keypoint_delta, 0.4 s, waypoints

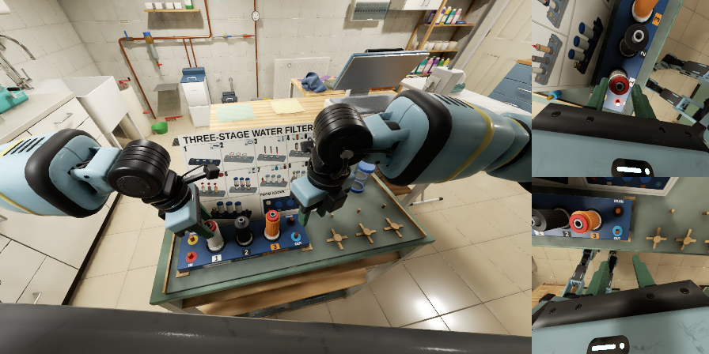R 105 346 223, 0 100 0, 89 0 47, 42. L -144 390 225, 25 97 8, 32 0 -95, 42. Base. Head 3 45. Camera 1394, 0 71 71, 100 0 0

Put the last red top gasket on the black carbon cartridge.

R500500500 L470474528494502491490502503 B500500500
